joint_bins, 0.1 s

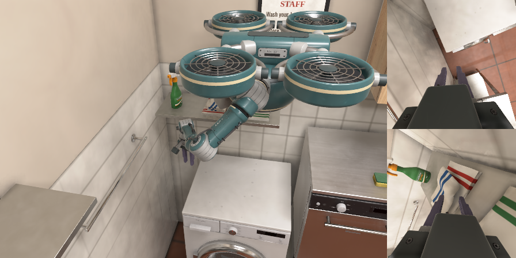R joints -44 6 60 107 88 -58 0, 171 -431 1362, 80 -1 -59, -56 -36 -75, 38. L joints 44 35 -77 100 53 -71 -46, 298 93 1292, 6 -18 -98, -95 30 -11, 24. Torso joints 1093. Camera -40 1141 2225, 23 -79 -56, -97 -25 -5

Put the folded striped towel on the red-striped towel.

129 125 128 128 129 130 139 131 128 128 128 128 128 128 128 78 128
